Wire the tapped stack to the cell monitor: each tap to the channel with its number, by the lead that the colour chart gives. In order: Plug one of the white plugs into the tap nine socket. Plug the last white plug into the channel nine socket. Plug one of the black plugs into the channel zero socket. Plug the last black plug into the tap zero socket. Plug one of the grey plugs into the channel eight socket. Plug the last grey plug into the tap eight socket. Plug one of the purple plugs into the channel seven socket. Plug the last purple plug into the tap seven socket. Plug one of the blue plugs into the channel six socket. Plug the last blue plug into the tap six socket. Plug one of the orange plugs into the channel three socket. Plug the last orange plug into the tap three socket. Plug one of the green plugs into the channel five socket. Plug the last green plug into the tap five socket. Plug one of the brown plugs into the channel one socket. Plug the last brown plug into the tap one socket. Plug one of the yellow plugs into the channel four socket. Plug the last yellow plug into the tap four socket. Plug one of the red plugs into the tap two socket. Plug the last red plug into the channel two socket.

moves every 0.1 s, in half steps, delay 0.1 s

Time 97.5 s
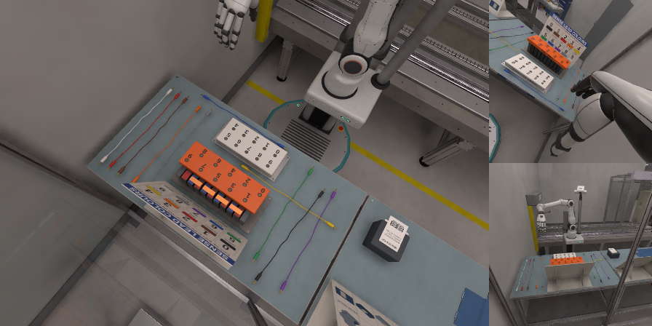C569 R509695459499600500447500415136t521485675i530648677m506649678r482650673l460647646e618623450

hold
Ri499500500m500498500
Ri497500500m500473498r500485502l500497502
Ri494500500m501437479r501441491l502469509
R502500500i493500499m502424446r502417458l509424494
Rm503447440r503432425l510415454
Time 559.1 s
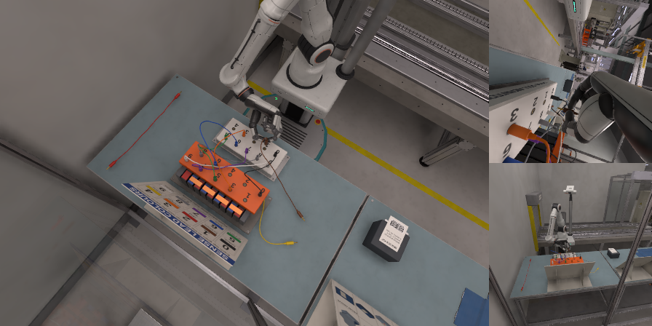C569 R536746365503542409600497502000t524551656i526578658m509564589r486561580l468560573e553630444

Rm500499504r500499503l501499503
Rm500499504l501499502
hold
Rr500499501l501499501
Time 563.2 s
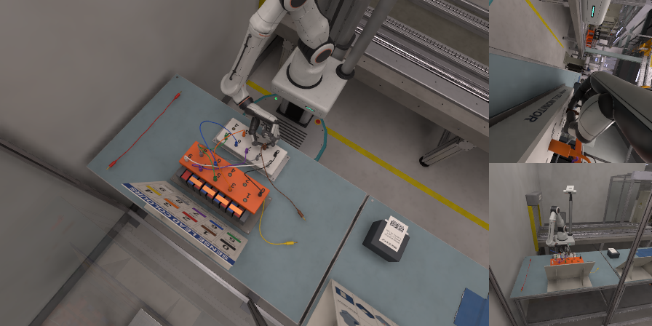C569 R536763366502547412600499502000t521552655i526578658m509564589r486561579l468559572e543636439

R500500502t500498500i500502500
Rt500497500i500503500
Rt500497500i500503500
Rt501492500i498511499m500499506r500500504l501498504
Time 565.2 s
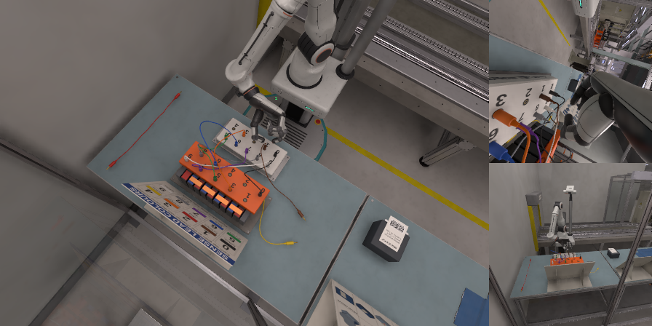C569 R538740359496542409599511500014t524542654i525592656m509562605r486557594l469555584e565625448

R541458395502532470500
R541472403506536466500
R537482418510538466500
R533490436514540466500
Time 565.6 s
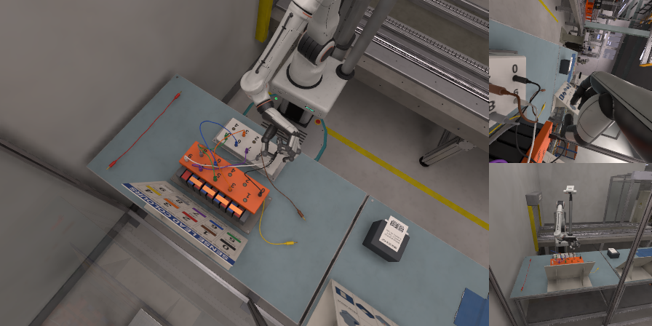C569 R546731334481549415596490473014t524542654i525592656m509562605r486557594l469555584e575624448

R529496452512542468500
R525498462512544470500
R520500470510544470500
R516500472508544468500
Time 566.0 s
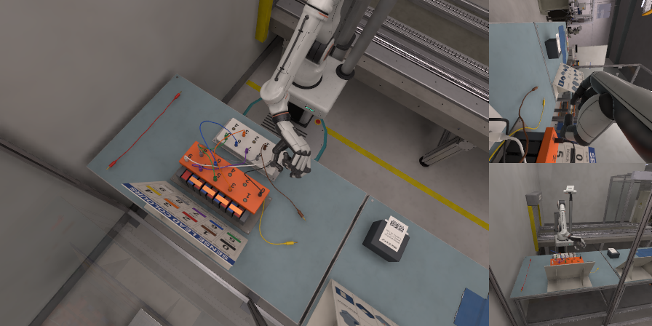C569 R551730324469564429578474442014t524542654i525592656m509562605r486557594l469555584e580623451

R514502476506542466500
R512502478506540464500
R512504480504540464500
R510506480503540462500
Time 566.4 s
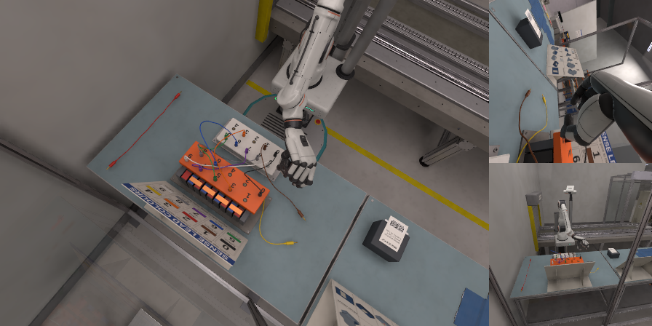C569 R553732320467575442552463423014t524542654i525592656m509562605r486557594l469555584e582623451

R510510482499538460500
R510510482497536462500
R512512482497536460500
R512516482495538460500
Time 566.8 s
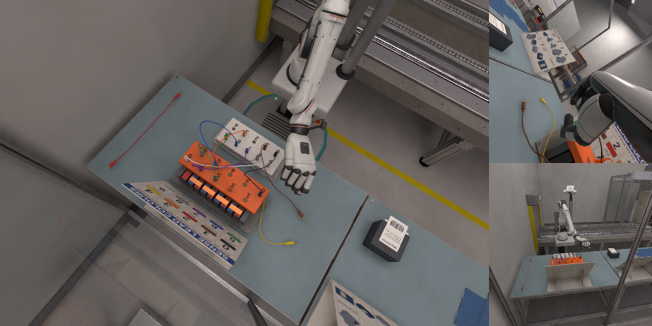C569 R557734315477584451511453413014t524542654i525592656m509562605r486557594l469555584e582623447

R512520482493538460500
R514524484493536462500
R514526486495536462500
R514530488497538460500
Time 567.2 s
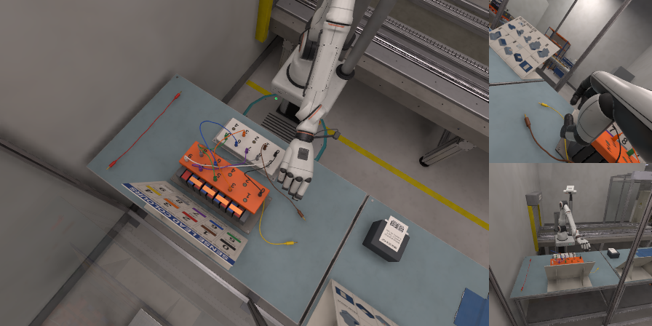C569 R560739311490587452472451417014t524542654i525592656m509562605r486557594l469555584e582624440

R512532490499538460500
R512534494501536460500
R512534496501534460500
R510536500503534460500
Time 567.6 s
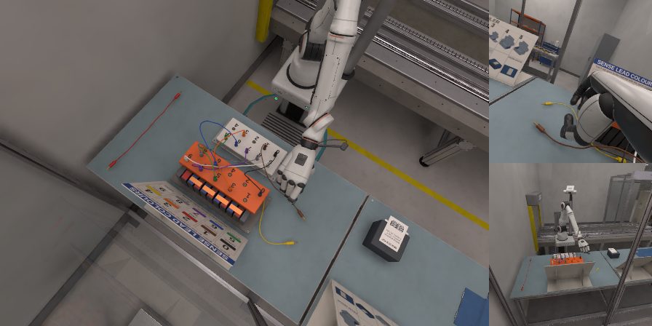C569 R563745309503588452440463429014t524542654i525592656m509562605r486557594l469555584e583626435

R508540502505536460500
R508542506505534462500
R508538506504528468500
R506534506504522476500
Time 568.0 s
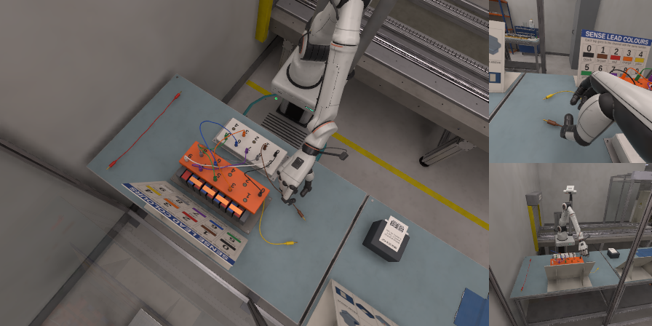C569 R566754309517585451416486447014t524542654i525592656m509562605r486557594l469555584e584628429

R502528504504514486500
R502522502504508492500
R500510502502504496500
hold
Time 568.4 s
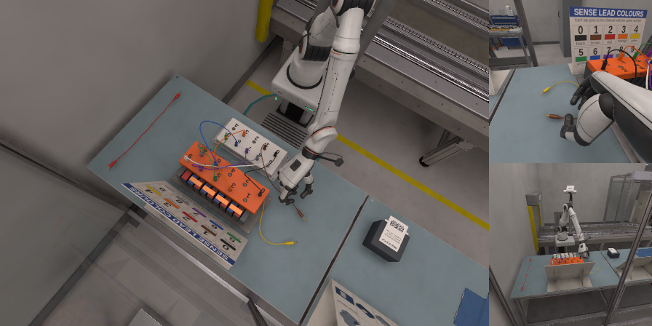C569 R568761309522584450409499458014t524542654i525592656m509562605r486557594l469555584e584629424

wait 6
R498498502
hold
hold
hold
R502500498
R506504490
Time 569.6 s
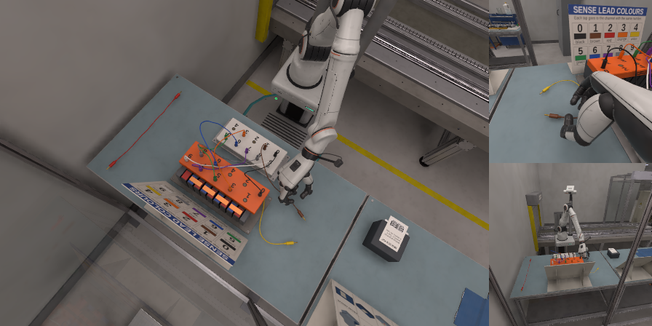C569 R568761309523584451409500458014t524542654i525592656m509562605r486557594l469555584e584630424

R510510478
R514516466
R519528460500502500500
R519536462498504500500
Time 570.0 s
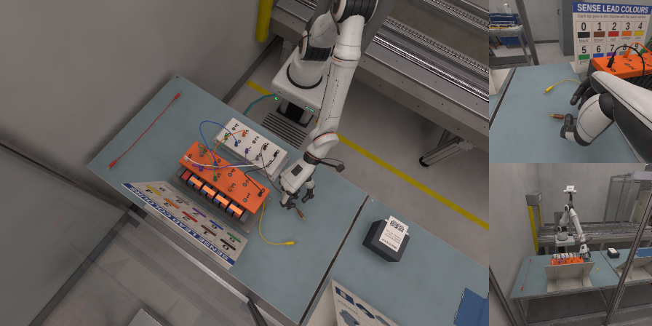C569 R570764304523584451409500458014t524542654i525592656m509562605r486557594l469555584e584632419

R514540474498504500500
R506538490
R500530498
R498518502
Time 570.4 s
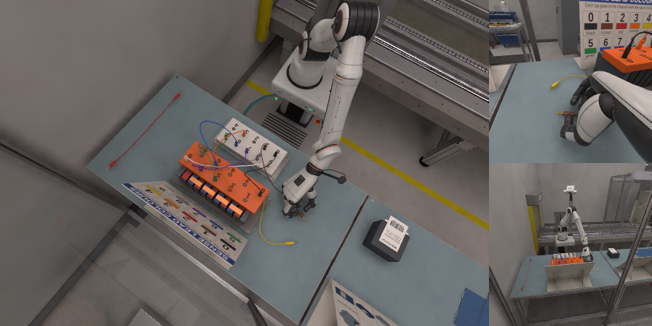C569 R573772298521584450408500460014t524542654i525592656m509562605r486557594l469555584e586638409

R500512504
R500510504
hold
hold
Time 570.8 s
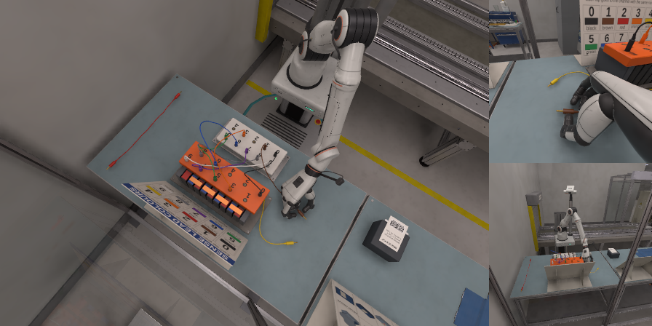C569 R573776298521584450408500460013t524542654i525591656m509562605r486557594l469555584e586640406

R500502502t500503499i500497499m500500499r500501498l501501499
R500504502t501506498i501495498m500500495r500500496l501501496
Rt501507498i501494498r500500496
R498502502t499499502i499502502m500500503r500500502l500499502
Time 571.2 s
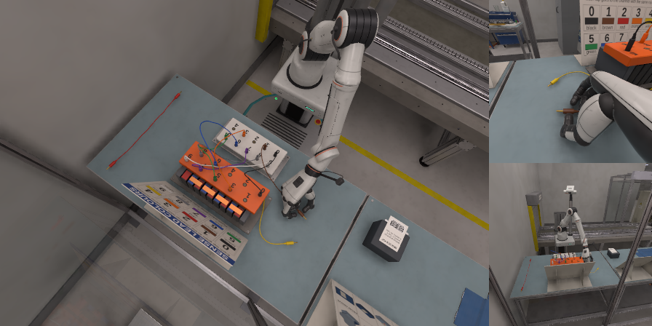C569 R573776298522584450408500460008t525545653i525588655m509562601r486557591l470556582e586640406

Rt499495503i499504502m500500503r500500503l500500503
Rt498494503i499505502m500500503l500500504
Rt498494503m499500502
Rt498494502i499503502
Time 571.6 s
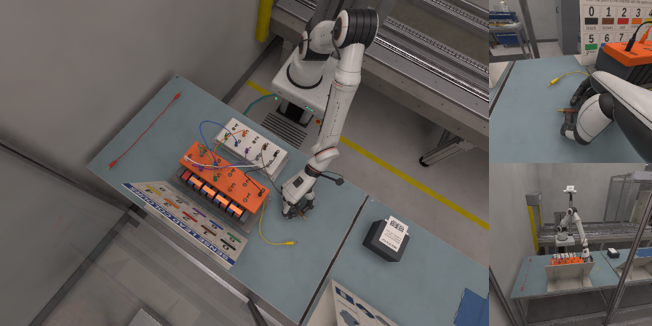C569 R573776298521584450408500460009t525545654i525590656m509562604r486557594l470556585e586640406

Rt498494502m500500501l501500501
Rt498494502
R500498502
Rt498495502i499503502
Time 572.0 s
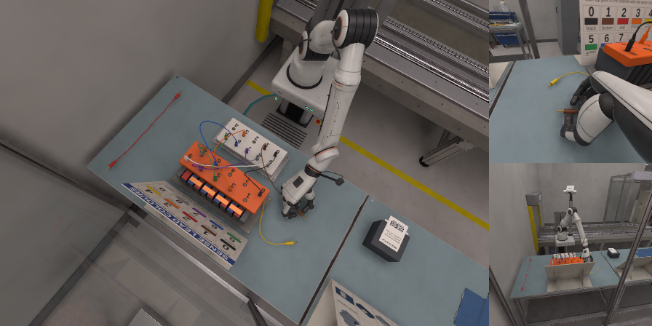C569 R573776298521584450408500460012t525543654i525590656m509562606r486557594l470556586e586640406

hold
Rt499497501l500500499
Ri500501500
Rt500505500i500495500
Ri501494500
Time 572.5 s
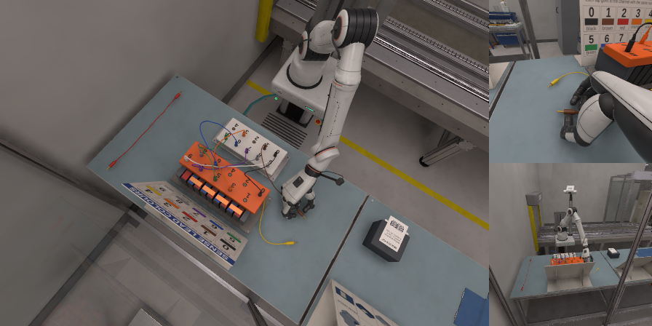C569 R573776298521584450408500460015t524540655i524592657m509562606r486557594l470556585e586640406

Ri501494499
Rt500503499i501494499
R498500502i500494499
Rt500503500i500495500
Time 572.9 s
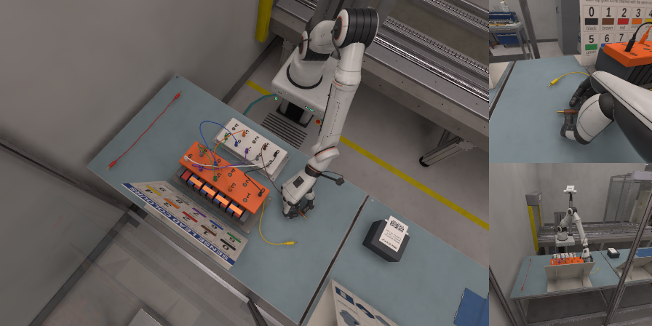C569 R573776298522584450408500460007t524545655i525585657m509562605r486557594l470556585e586640406

Rt500503500i501495500
Rt500504500i501495500
Rt500505500i501495500
Rt500501500i500499500
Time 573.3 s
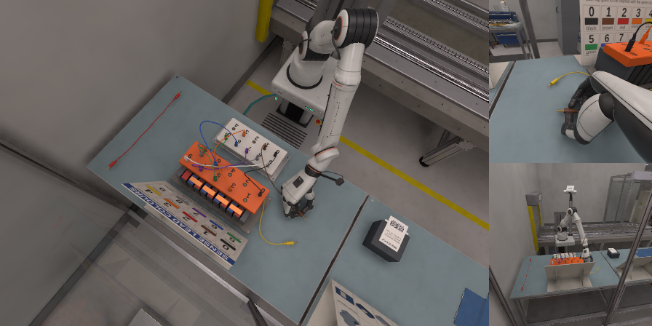C569 R573776298521584450408500460001t525548655i526579657m509562605r486557594l470556585e586640406

Rt500504498i500497498m500500499r500500499l500500499
Rt500506497i501494497m500500495r500500496l500500496
Ri501495498r500500496l501500496
R500492502t499503499i500497499m500500495r500500496l501501496
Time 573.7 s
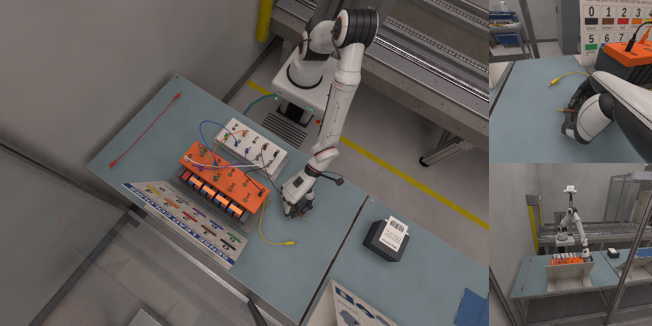C569 R573776298521584450408500460000t525549655i526577657m509562604r486557592l470556583e586640406

R500484502m500500495r500500496l501501496
R498474502t500504499r500501496
R498472502m500501496l500501497
R500470502
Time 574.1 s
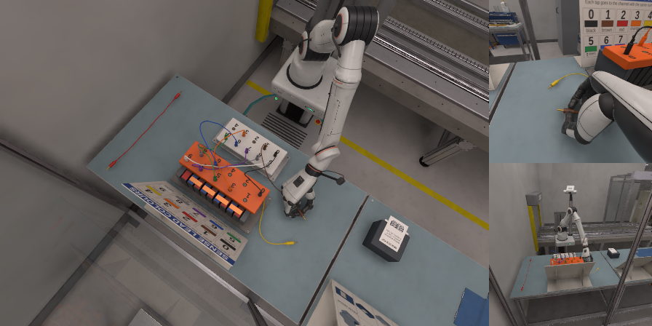C569 R573773298521584450408500460000t524549655i526577657m509562597r486557586l470557578e586638408

R500474502i501496498r499502499
hold
hold
hold
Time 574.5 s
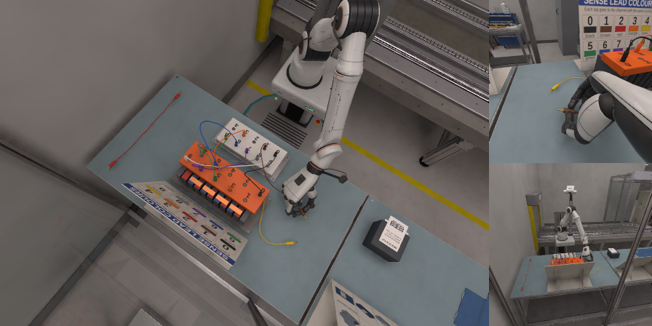C569 R573769298521584450408500460000t525549655i526577657m509563595r486559585l470558577e586636411

hold
R500482504498500500500
R500464508496500500500
R500436518492498500500
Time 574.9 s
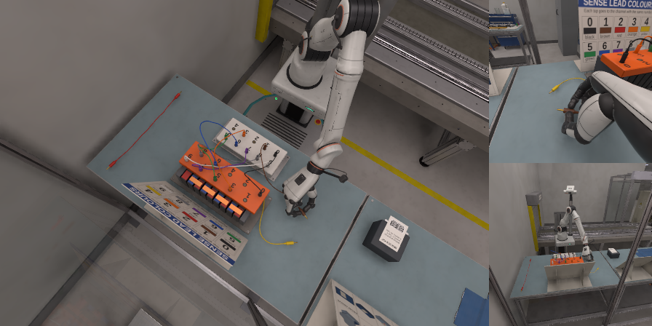C569 R573766298521583449408499460000t525549655i526577657m509563595r486559585l470558577e586636412

R498412528488496502500
R494388536486494506500
R489378540484492510500t500505498r500501499
R481374542482490514500i500495498m500500498r500501498l500501498
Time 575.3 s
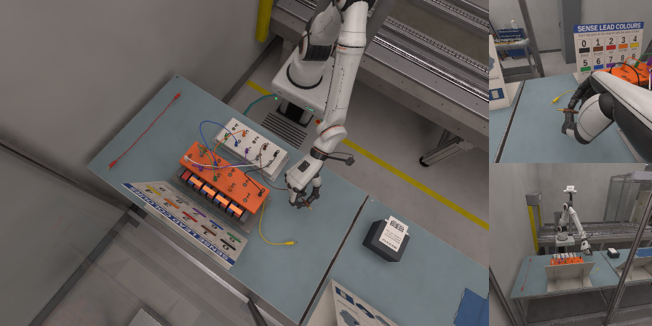C569 R572746304520579442410493458000t525549655i526577657m509563595r486559585l470558577e586628428

R473372544482488518500t501506497i501495497m500501497r500501497l500501497
R465374542484486526500i501494497m500501496r500501497l500501497
R459378539484484532500t500507497r500501497
R452384535485484540500t500507497i501494497m500500498
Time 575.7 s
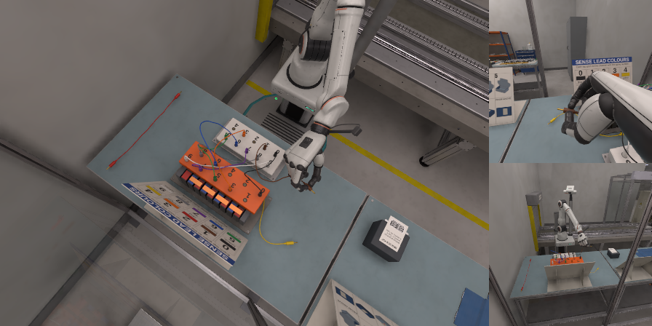C569 R566719312513574434417472452000t525549655i526577657m509564591r486560581l469559573e585622454

R444394531489484548500r499501498l500500499
R442412523495486554500
R442432515501488554500
R444450507505488554500
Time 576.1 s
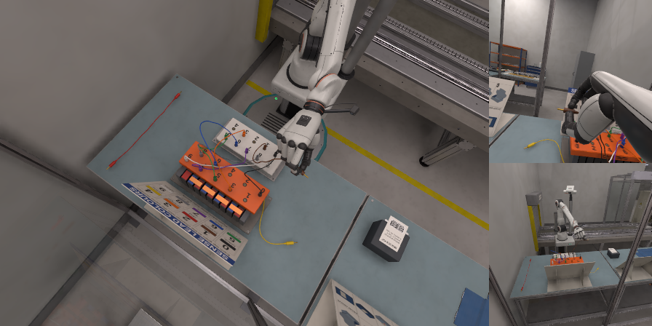C569 R551696319491572431442440444000t525549655i526577657m509564590r485561579l468559572e588623474

R446464501507488554500
R448478497511488554500
R450490495515490552500
R452502491517488550500
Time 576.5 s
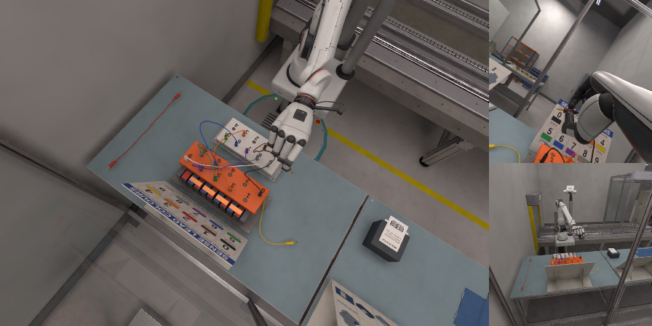C569 R540691319471571436471429435000t525549655i526577657m509564590r485561579l468559572e589623473

R454510487519488550500
R456520485521486550500
R458528483523484548500
R460538481523484546500
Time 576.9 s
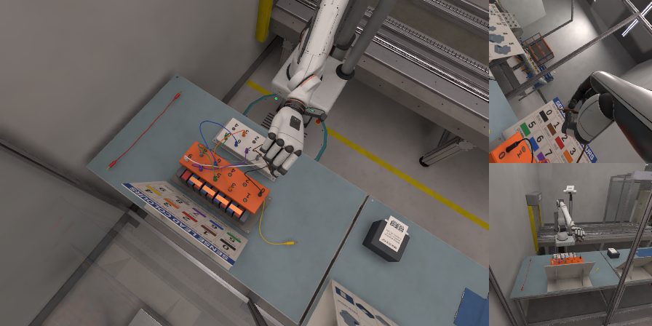C569 R530694316451566443505437423000t525549655i526577657m509564590r485561579l468559572e588623467

R460546479525482544500
R464556476525480542500
R464564474527480542500
R468572474527478540500
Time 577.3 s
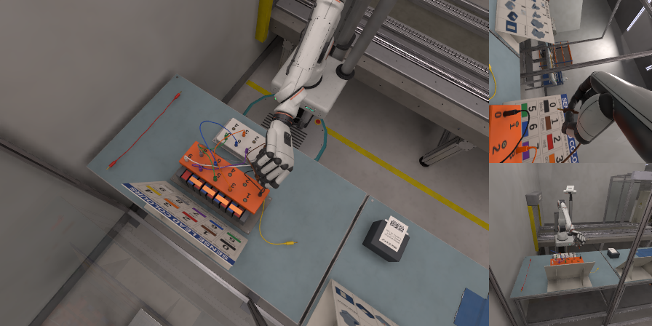C569 R520704311437558448534460415000t525549655i526577657m509564590r485561579l468559572e583622455

R474578474528476536500
R480578476524478530500
R486568480520482522500
R492550488514488512500
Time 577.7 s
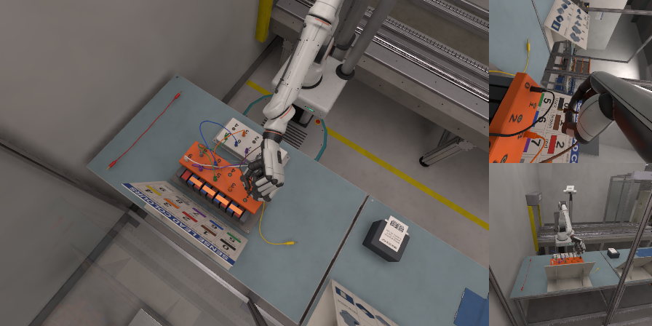C569 R514721305431550448554489417000t525549655i526577657m509564590r485561579l468559572e576625440

R496530496506494506500
R500512500502496502500
Rt500506498i501495498
hold
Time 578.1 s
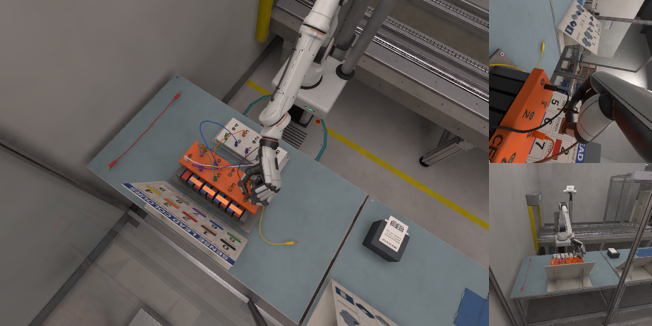C569 R514727303431550447559496419000t525549655i526577657m509564590r485561579l468559572e572627434

Rt500504499i500497499m500500501r500500501l501500501
Rm500499503r500499503l501499502
Rm500499504r500499503l501499503
Rt500505498i501496498m500499504r500499503l501499503
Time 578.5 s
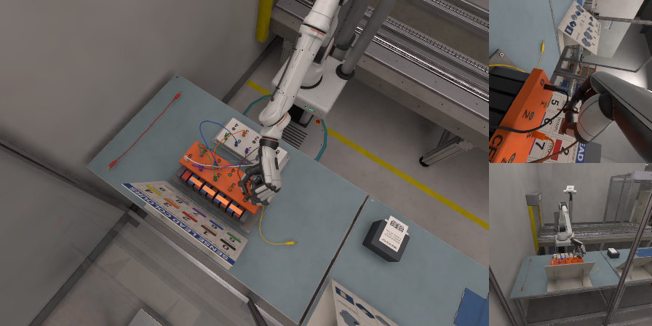C569 R514727303431550447559496419000t525549655i526577657m510563591r485560581l469558574e572627435

R500502502498500498500t500507496i501493496m500500501r500500501l501500501
R498508504498500496500t501509495i502491495m500501498r500501499l501500499
R498516504496500494500t501509496m500501497r500501497l500501498
R498522504492500492500t501509496m500501497r500501497l500501498
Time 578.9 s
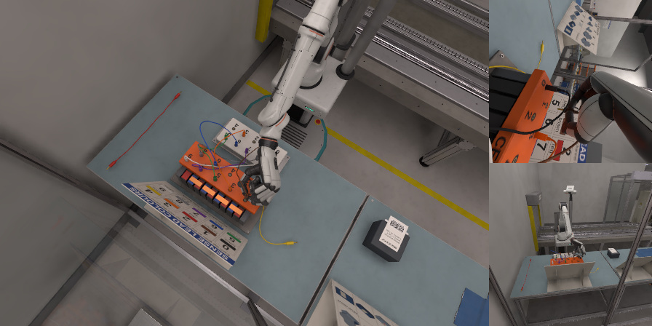C569 R514728303432551447559494419000t525550655i526577657m510563592r486560582l469558575e572627434

R496526504492500494500l500501498
R496524502494500496500t501511495i502490495
R500518502t501513494i502488494m500500499r500501499
R502514502t500509496i501492496
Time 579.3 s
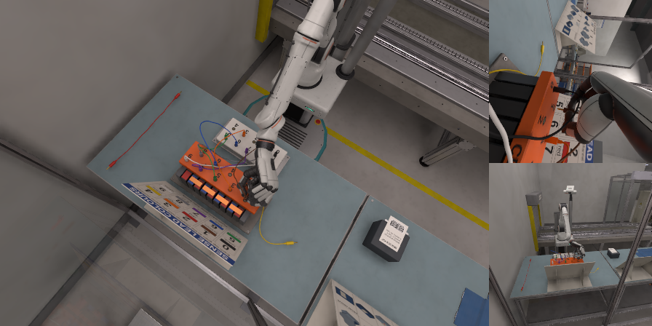C569 R513734303434551444558487420000t525550655i527576657m510564590r486561580l469559573e569628430

R502510502
R500508502
R500508504
R500508504
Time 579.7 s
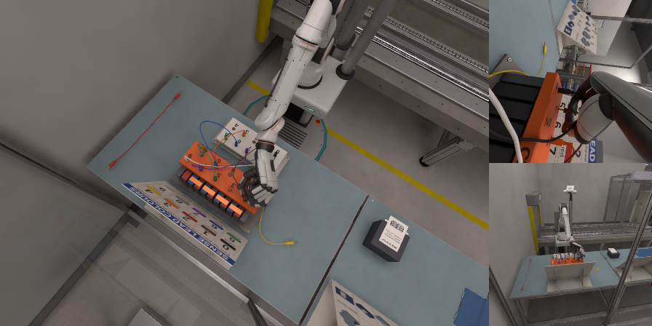C569 R513736303434551444558488420000t525550655i526576657m510564589r486561580l469559572e568629428

hold
R500502502t501512495i502490495
Rt501513494i502488494
Rt502515493i503486493
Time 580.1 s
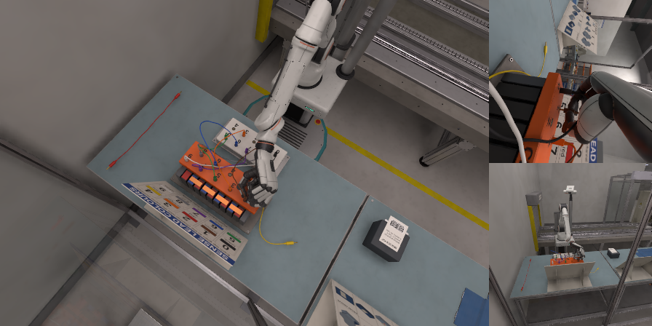C569 R513737303434551444558488420000t524550655i526576657m510564589r486561580l469559572e568630428

R500502502t502518492i503484491
R500508504t503520490i503482489
R500514506
R500516504
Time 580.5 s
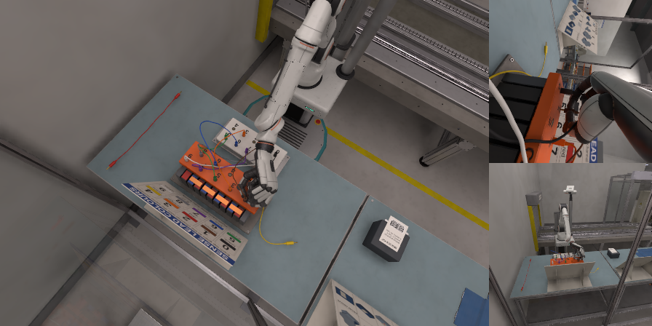C569 R513737304434551444558488420000t523551655i527576657m510564589r486561580l469559572e568630428

R500520502
R500518502
R500522504
R500526504
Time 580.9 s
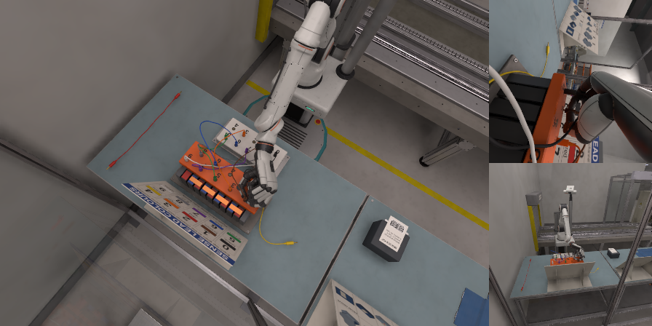C569 R513739304434550444558487420000t522551655i526577657m510564589r486561580l469559572e567630426

R500528504
R500522502
hold
hold
R498510502t505517492i503484490m500500501r500500501l500500501
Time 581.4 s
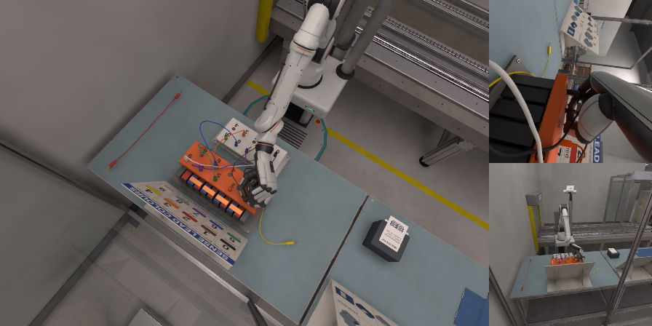C569 R513741304434550444559487420000t521551654i526577657m510564589r486561580l469559572e566631425

R498502502t504507496i501496495m500497505r500498505l501499502
R500502504t503495500i499509498m499498512r500495508l501498506
Rt502491502i496514499m499501511r500498506l501498506
Rt501489503i497514501m499501511r500499504
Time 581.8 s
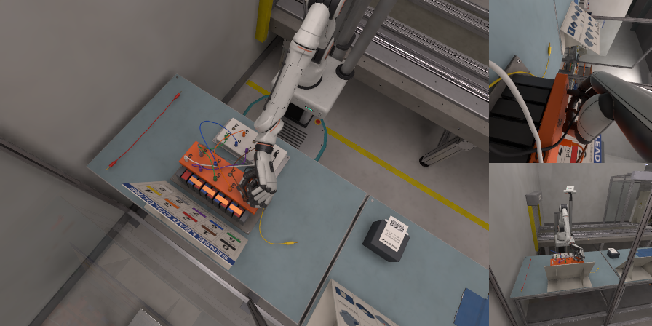C569 R513741304434551445558488420005t525547654i526585655m509562600r486557587l469557578e567631426

Rt500494501i498507501m500500508r500500503l500500502
R500498502t500497500i499501500m500500506r500500503l500500502
Rt501499500m500501504r500500503l500500502
Rt501500499r500500503l500500502
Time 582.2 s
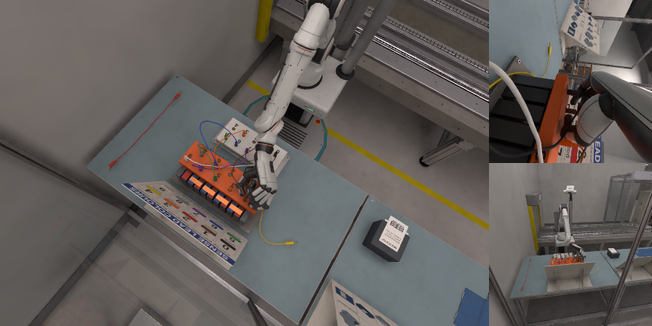C569 R513741304434551445558488420014t524541655i524592657m509562608r486558590l469557581e567631426

Rm500500499r500500503l501500502
Rm500500497
Ri500499500r500500501l501499502
R502498504
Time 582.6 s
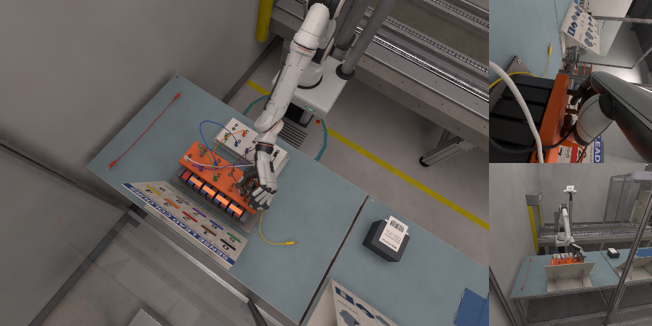C569 R513741304434551445558488420014t524541655i524591656m509562607r486558594l470557583e567631426

R508492508t500501500
R514486510
R518478512
R520472514
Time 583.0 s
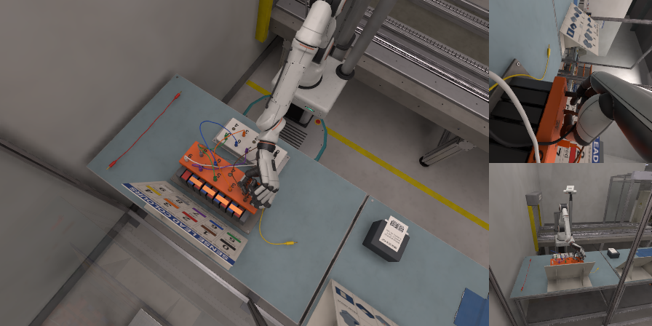C569 R516739305434551444558488420013t525542655i524591657m509562606r486557594l470556584e569629428

R530460514
R542444513
R560422501498498498500
R570406485494496496500
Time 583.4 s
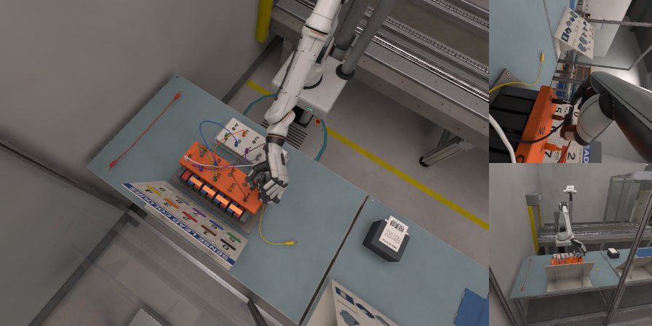C569 R523730307434551444558487420013t525542655i525591657m509562606r486557594l470556584e574626435

R562422471490492486500
R546452463488490474500
R531482460492490468500
R522500464496490464500
